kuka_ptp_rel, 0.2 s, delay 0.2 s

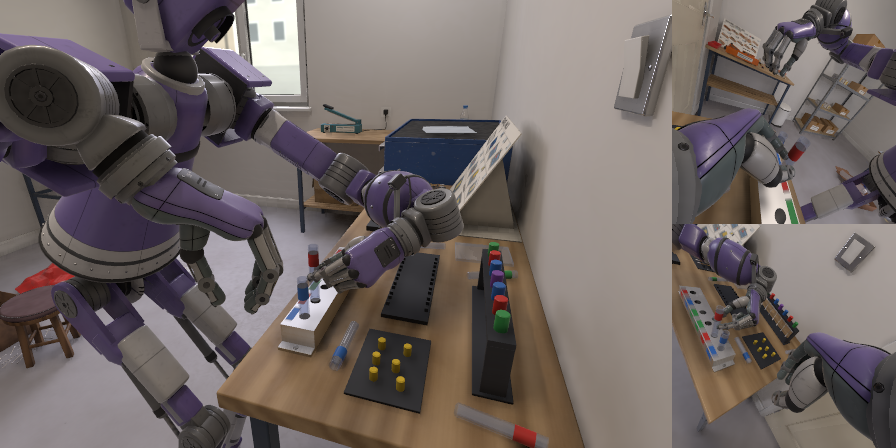R joints 97 101 -61 138 -88 54 -171, 376 -286 984, 0 0 -100, 87 50 0, 19, tips 15 30 125, 21 64 125, 4 64 125, -12 64 122. L joints 85 9 -58 65 115 -96 -17, 383 -75 893, -87 0 -49, 1 100 -1, 4, tips 15 -33 124, 16 -59 125, 7 -45 63, -10 -43 56. Torso joints 380. Base. Camera 588 -564 1190, -31 88 -37, 95 32 -2

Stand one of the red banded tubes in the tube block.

R: GRIP(19.5)
L: PTP_REL {A1 0.00, A2 -0.25, A3 -0.06, A4 -0.68, A5 -0.15, A6 -0.09, A7 -0.48}
L: GRIP(0.0)
